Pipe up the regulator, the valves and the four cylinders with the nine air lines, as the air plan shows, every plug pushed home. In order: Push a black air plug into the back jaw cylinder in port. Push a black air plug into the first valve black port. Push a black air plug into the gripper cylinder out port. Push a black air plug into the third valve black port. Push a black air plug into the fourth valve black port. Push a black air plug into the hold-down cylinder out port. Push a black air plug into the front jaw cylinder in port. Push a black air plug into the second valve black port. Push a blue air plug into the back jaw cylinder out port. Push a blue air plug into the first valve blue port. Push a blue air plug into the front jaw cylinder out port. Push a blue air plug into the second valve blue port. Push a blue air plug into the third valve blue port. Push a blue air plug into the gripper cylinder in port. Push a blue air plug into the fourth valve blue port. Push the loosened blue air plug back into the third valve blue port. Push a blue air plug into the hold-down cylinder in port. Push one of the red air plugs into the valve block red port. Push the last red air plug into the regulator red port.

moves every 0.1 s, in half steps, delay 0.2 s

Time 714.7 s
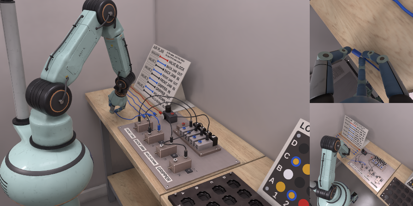C526 R445678607467582546548557433022t500463647i510506648m493506648e448546553

R498498500511500509500
R498498500507500505500
hold
hold
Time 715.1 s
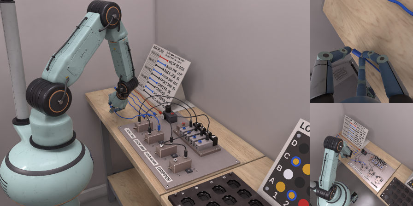C526 R444678608462576553545565438022t500463647i510506648m493506648e451548552

Rt500508500i496497499m500497499
Rt500512502i494496498m500496498
Rt500512501i492494496m501495497
Rt500514500i490495495m503496496
Rt500511498i490497494m506498496
